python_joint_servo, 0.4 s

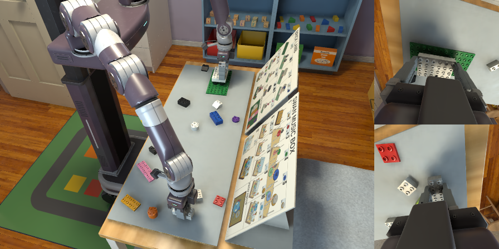R joints 39 90 7 40 0 43 -34, 466 -523 33, 0 -1 -100, -9 -100 1, 31. L joints 1 54 35 75 0 15 1, 454 194 69, 0 0 -100, 3 -100 0, 94. Torso joints 817. Base. Camera 657 -958 873, -24 67 -70, 96 27 -6
right.servo_j([0.687, 1.570, 0.121, 0.695, -0.008, 0.752, -0.588])
right.gripper.move(0.031)
left.servo_j([0.017, 0.946, 0.615, 1.315, 0.001, 0.266, 0.014])
left.gripper.move(0.094)
torso.move(0.817)
base.move(0.000, 0.000, 0.000)

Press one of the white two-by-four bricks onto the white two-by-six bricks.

right.servo_j([0.686, 1.544, 0.132, 0.717, -0.008, 0.745, -0.587])
right.gripper.move(0.000)
left.servo_j([0.020, 0.930, 0.619, 1.327, -0.002, 0.267, 0.013])
